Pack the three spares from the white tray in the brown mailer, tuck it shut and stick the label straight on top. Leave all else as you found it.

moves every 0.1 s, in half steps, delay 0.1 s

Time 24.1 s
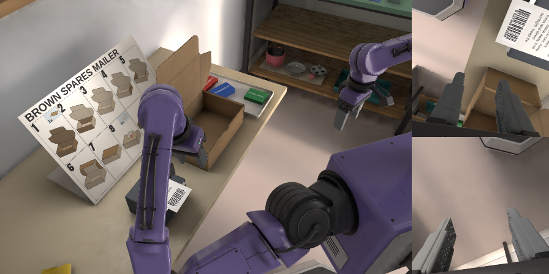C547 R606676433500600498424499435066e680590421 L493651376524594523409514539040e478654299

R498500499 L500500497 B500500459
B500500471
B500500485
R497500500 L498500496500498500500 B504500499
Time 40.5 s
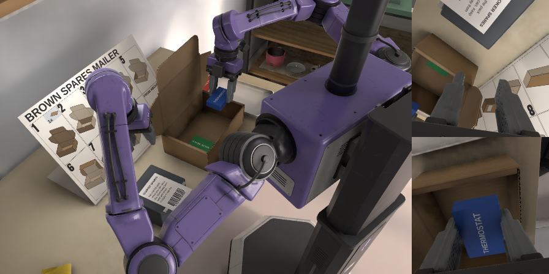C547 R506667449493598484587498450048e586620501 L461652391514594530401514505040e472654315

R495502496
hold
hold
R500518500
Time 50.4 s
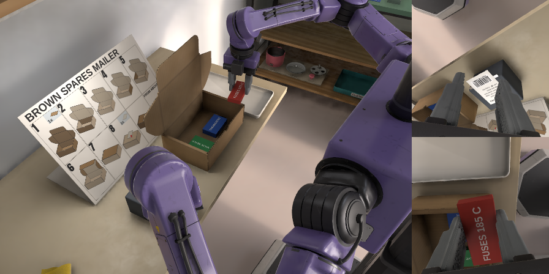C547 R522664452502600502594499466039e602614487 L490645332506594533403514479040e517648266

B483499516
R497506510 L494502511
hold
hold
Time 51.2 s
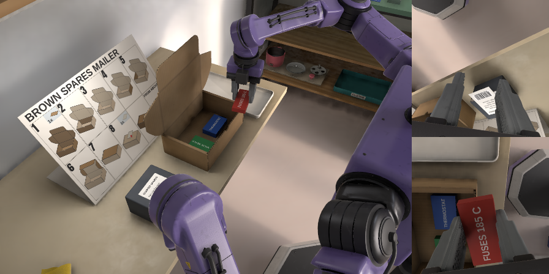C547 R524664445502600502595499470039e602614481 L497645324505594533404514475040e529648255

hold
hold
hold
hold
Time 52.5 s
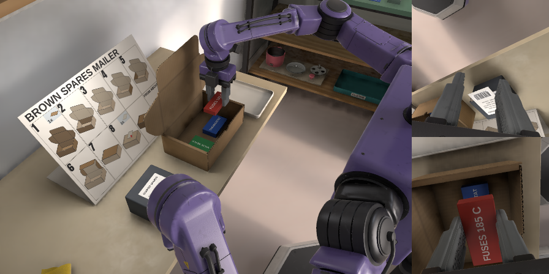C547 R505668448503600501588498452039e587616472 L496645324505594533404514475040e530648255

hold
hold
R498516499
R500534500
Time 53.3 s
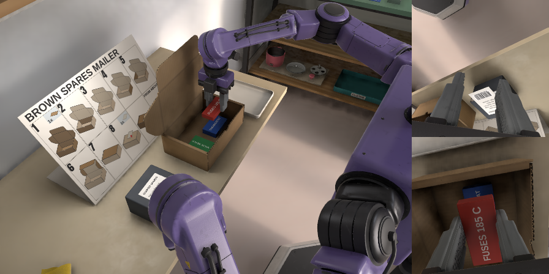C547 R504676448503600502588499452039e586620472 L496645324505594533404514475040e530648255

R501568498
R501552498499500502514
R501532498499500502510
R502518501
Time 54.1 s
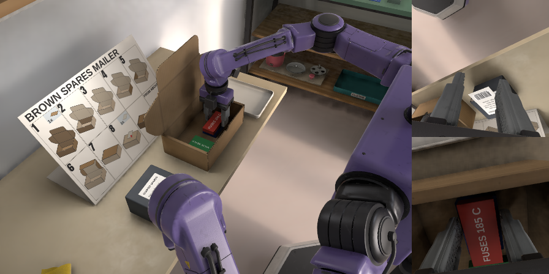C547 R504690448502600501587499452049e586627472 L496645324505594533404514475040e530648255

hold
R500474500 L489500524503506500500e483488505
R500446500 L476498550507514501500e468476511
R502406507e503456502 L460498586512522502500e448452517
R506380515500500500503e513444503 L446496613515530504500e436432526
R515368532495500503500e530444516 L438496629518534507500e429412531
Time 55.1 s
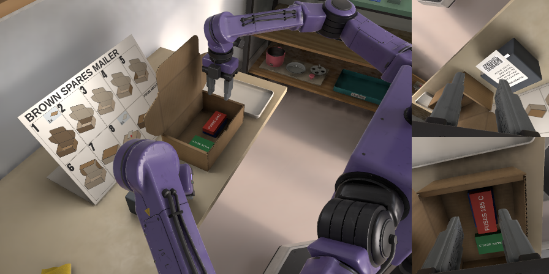C547 R507664454498600497587500451046e593616476 L484644349513590541401514500040e515629262

R541396594478500518500e574484536 L432498640522534507500
R524402598477500520500e553488524 L432498640522534507500
R499410601474502523496e527494511 L432498640522536507500
R456434598473502522500e474500487 L434498641523536506500
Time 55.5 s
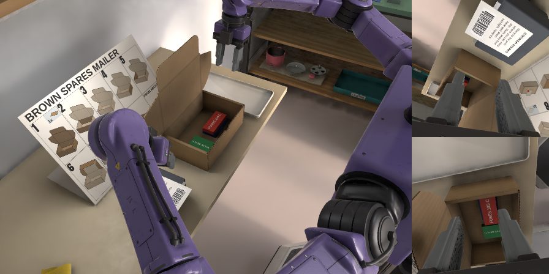C547 R513647468489598486587503451044e604613482 L474644370519586547403511520040e506612275

R420460585473502522500e433508465 L434498641522536505500
R418486558479500517500 L434498641522536505500
R435500533 L437498634520534503500
R465506515495502506500 L455498602518526504500
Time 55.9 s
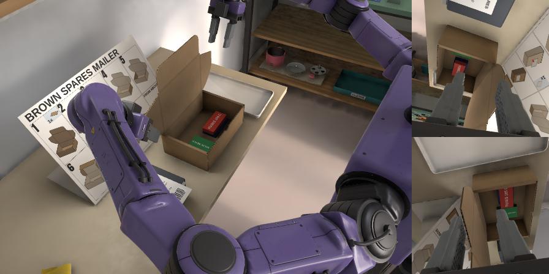C547 R505638482478593472586505450040e598613479 L463644390527582551408506539040e497604295

hold
R496500502
hold
hold
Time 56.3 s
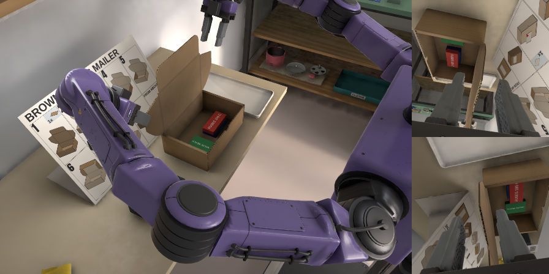C547 R500639484476592470586506449040e593614476 L458644403532579553413502550040e494604310

L499500502
R498504499 L501504506
R494524488497496495500 L507522513
R486548476495494491500 L514542524
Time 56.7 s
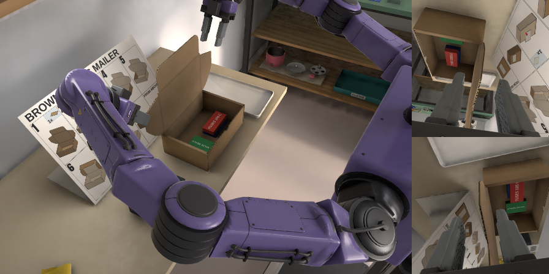C547 R500639484475592470586506449040e593614476 L458644403532578553413501550040e494605310

R481564469493494489500 L516556531
R480564471495496491500 L515558532e492520514
R486546479 L511542524e493518509
R494524488 L509522515
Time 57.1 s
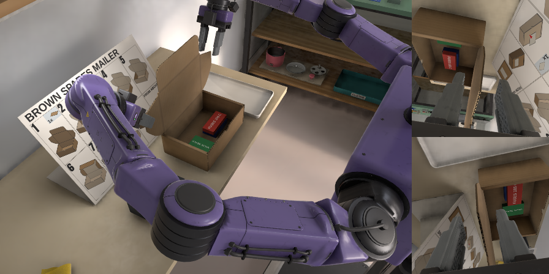C547 R498647480481592467587501451040e590617474 L460651407532578553413501550040e493606312

hold
R501502498500500500460 L503500500500500500460
hold
L500500500
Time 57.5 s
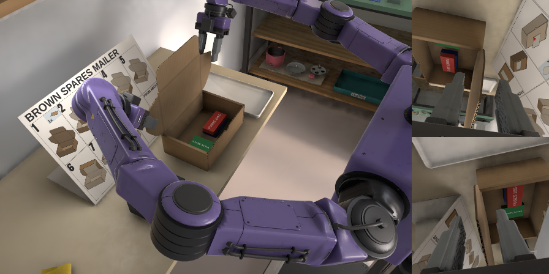C547 R497650479482592466587500451029e589618473 L461653409532578553413501550029e492608312

R500500500
hold
hold
R504500498500508500500 L504500498500492500500
R508500496500518500500 L510500497499482502500
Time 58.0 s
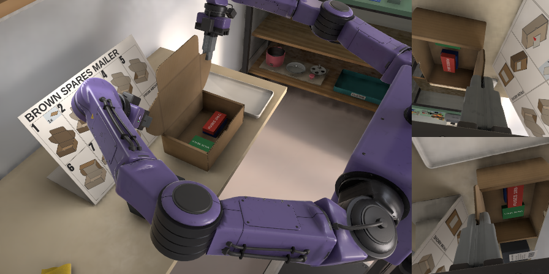C547 R497650479482592466587500451002e589618473 L461653409532578553413502550002e492608312

R513500493500532500500e547506535 L515500494499468502500
R516500490500542500500 L521500493499458502500
R518500487498548499500 L523500493500452500500
R517500485498550499500 L523502493500448500500
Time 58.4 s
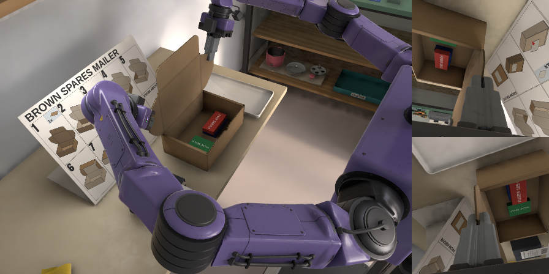C547 R499650478476592470578500438002e594618478 L463653408523579558406501535002e493606307

R515500484498552499500 L524500496500448500500
R514500483498552499500 L524500496500448500500
R512500482498554499500 L524500499498448499500
R512500482498552499500e536488513 L526500500498448499500e527458483
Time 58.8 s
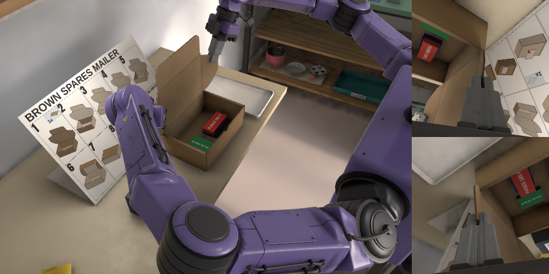C547 R501650476469592477559500419002e603617482 L467653408506578562400501508002e497602299

R511500480498552499500e531486509 L527500501498448499500
R511500480498552499500e525486507 L526500503498448499500
R509500479498552499500e520480503 L525500504498448499500
R506500479498552499500e513478500 L523500506498448499500
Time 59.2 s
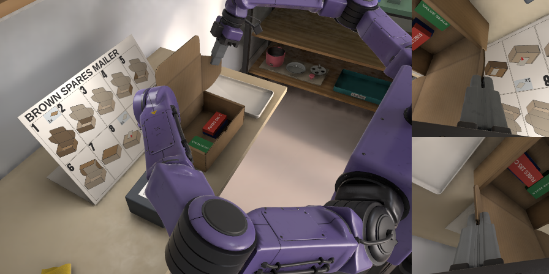C547 R503650474464592487534500406002e608615484 L471653408489578561402501480002e501595297

R505500478500552500500e508474496 L524500509498448499500
R503498480500552500500e502474494 L524500509498448499500
R502498478498552499500 L523500510498448499500
R500498477498552499500 L523502510497448500500
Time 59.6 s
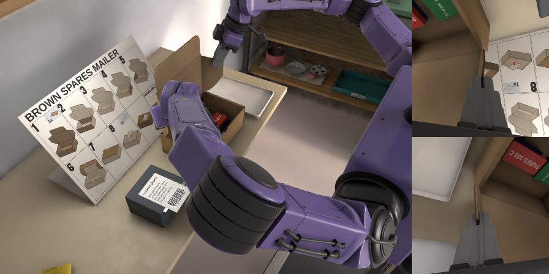C547 R505650471462592497506500400002e610611484 L474653410473578556411502454002e508582303

R497498478499552502500 L520502513497448500500
R497500478499552502500 L520502513499448502500
R496500479500550503500e484470482 L519504515500448500500e586448597
R497502478501550506500e484472482 L520504513502448504500e591458598
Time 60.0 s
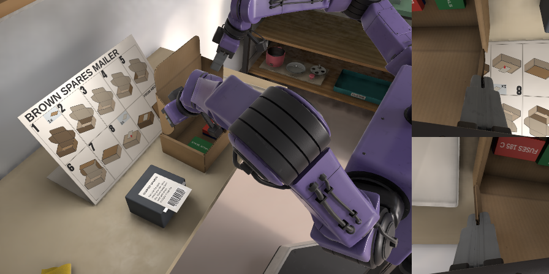C547 R505650468462592508479500402002e609606482 L477653412458578546427501432002e521569317

R500504474504548511500e491476485 L523508513507452508500
R506508474506544518500 L527512508512456514500
R514514473512538527500 L530516504517462524500e654484615
R521520473514528534500 L532522495520470529500e667500618
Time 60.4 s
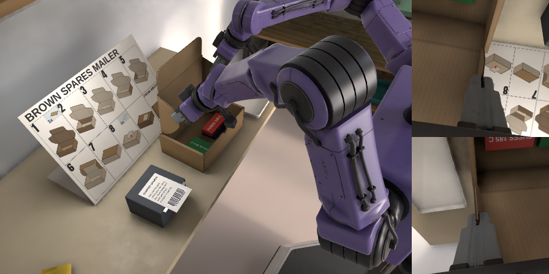C547 R506651465460590520455500411002e607602479 L480654415444574537446501416002e537562332

R527524476516518538500 L533528488521480535500e638514597
R530528478519510538500 L529532482521488535500e577518567
R529530480520504536500 L527534483521494535500e513518538
R525530484519502533500 L522536489521500532500e442514518
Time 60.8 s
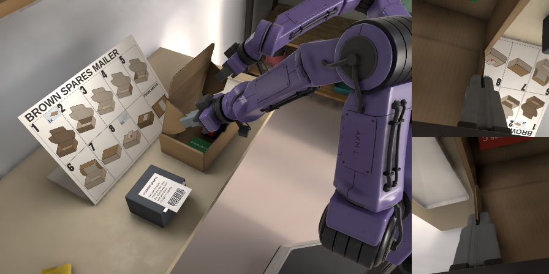C547 R511654461446577533446498416002e611600480 L485658414427558538455502411002e558563348

R523530487518502532500 L521536493519502531500e346526488
R522530489515500530500 L522536497519502528500e252562456
R519530489513500528500 L521534499517502527500e190626427
R516532487513498528500 L513530493517500527500e185698411
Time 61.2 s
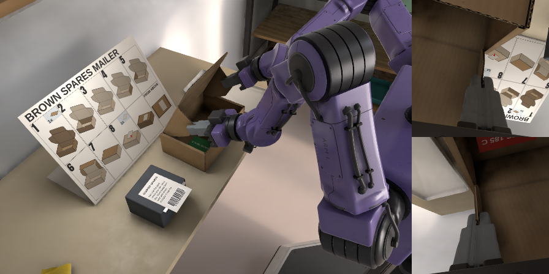C547 R515658459434563541445498416002e614602482 L489663413420540544454505411002e542566348

R512534484515498530500 L505528491516500531500e227756406
R514538486518496532500 L502530488517498534500e295786414
R514536486516496531500 L498528486517498534500e371758428
R510528487511496522500 L498520486e435674451
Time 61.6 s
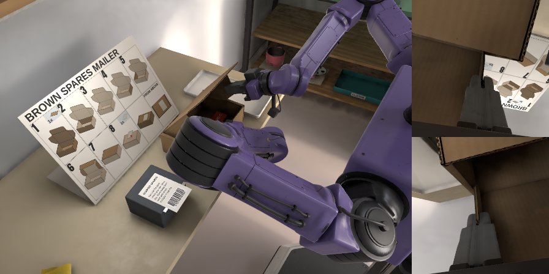C547 R517662458425547547445496416002e613607484 L491668412415523547453507412002e499597336

hold
L498504493501498506500
hold
L497502498
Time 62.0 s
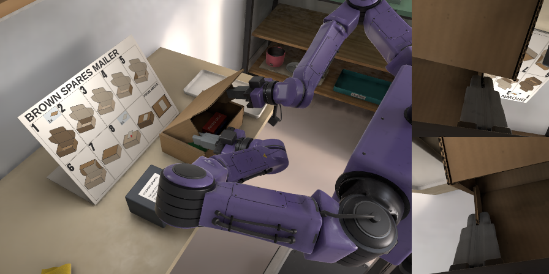C547 R518665456421539548447496416002e611611484 L491670411413514547453506412002e490619330

hold
R500500500500500500500
hold
hold
hold
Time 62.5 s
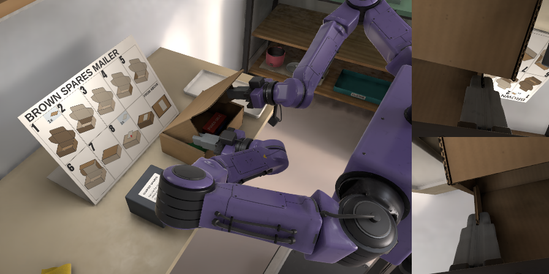C547 R518665456421538548447496416002e611611484 L491670410413514547453506412002e490619330

R500500500500500500500
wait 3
R500500500499500502514
R500500500499500502507
hold
R500500500500500500500
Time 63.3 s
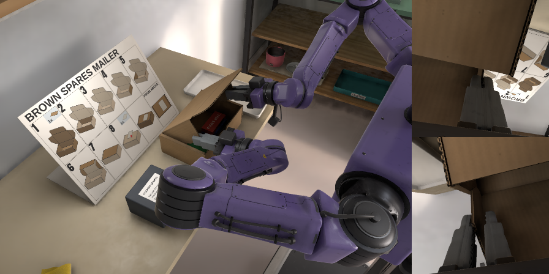C547 R518665456421538548446496416009e611611484 L491670410413514547454506412002e490619330

R500500500500500500514
R501500498498498499500
R507500495497498498500
R526490487498496493500
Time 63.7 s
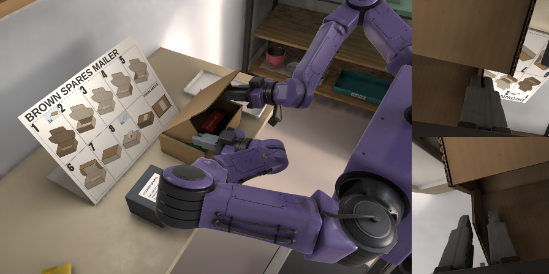C547 R518665456421538548447496416022e611611484 L491670410413514547454506412002e490619330

R546476478502492488500
R549466483505486478500
R541466497506478469504
R527466511508474461500
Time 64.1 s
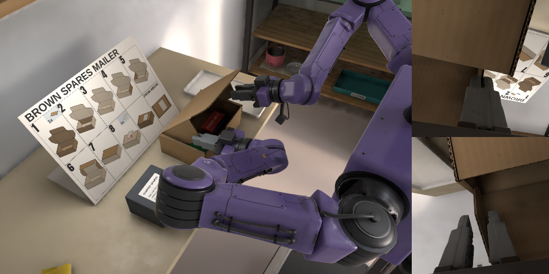C547 R523662454422542545450499414022e616609485 L491670410413514547454506412002e490619330

R518468519508470458500
R514466521506470457500
R514464521506470457504
R516462518508470458500
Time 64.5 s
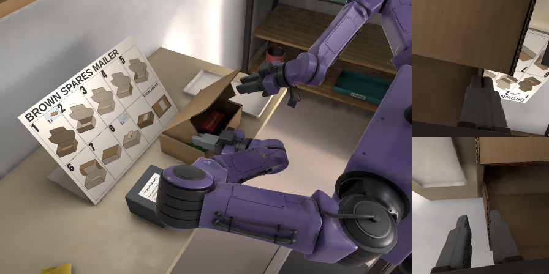C547 R526657456426557537463512408026e627603485 L491670410413514547454506412002e490619330

R519462518508468458500
R522460515508468458500e536484493
R524456514507466459506
R531446512506464461500
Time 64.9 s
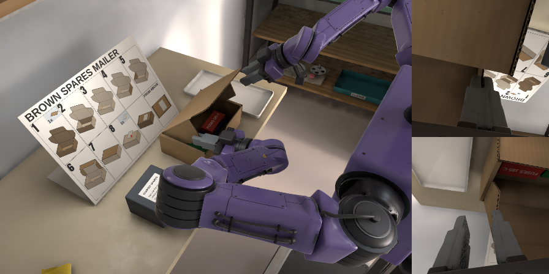C547 R528651459435571528482522404030e635599484 L491670410413514547454506412002e490619330

R538436510504460463503
R544430502502458466500
R545428495501456467503
R535432485501456467500
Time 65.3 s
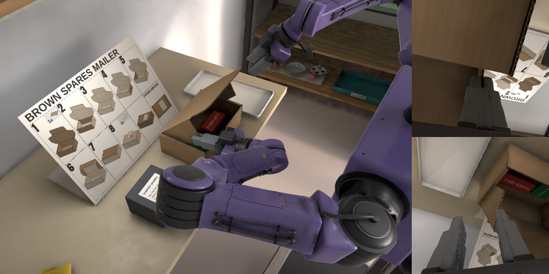C547 R532642461446582519506526404039e640598483 L491670410413514547454506412002e490619330

R520434478502456468505
R491442460503456467500e442458482
R460448440504456470505e407448472
R429456423504456470500e373444460
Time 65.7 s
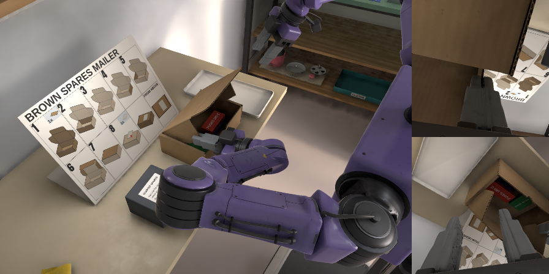C547 R536632458457590508532524408047e640594481 L491670410413514547454506412002e490619330

R405464411504456470504e351446446
R392472404504456470500e339458433
R388478400504456473505e334472419
R391492403504456473500e339488410
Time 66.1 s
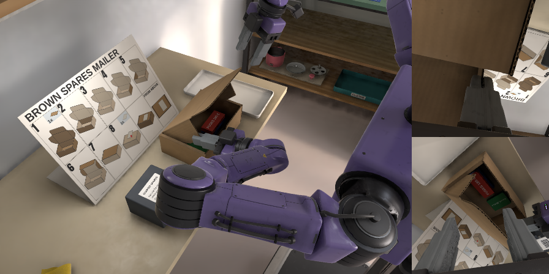C547 R523626446472596502556518419056e619585474 L491670410413514547454506412002e490619330

R396506409504458473506e344506404
R402524414505458471500e350522396
R409538422506458469503e358540389
R420552434507462472500
